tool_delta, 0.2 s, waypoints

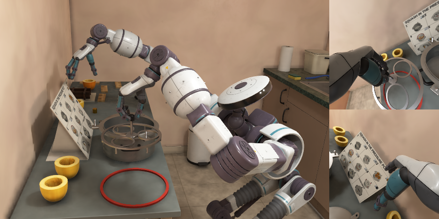R -428 451 1745, 0 100 0, -76 0 -65, 119, tips 21 -14 152, 30 130 154, 6 130 155. L -110 460 1179, 0 100 0, 96 -1 27, 14, tips 21 -40 154, 34 -75 155, 9 -73 154. Base. Camera 762, 1 34 94, 100 -4 0

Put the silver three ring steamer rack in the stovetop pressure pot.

R500500500500500500500t500500500i500500500m500500500 L552507498500500500486t502488497i499508498m500505498 B500500500
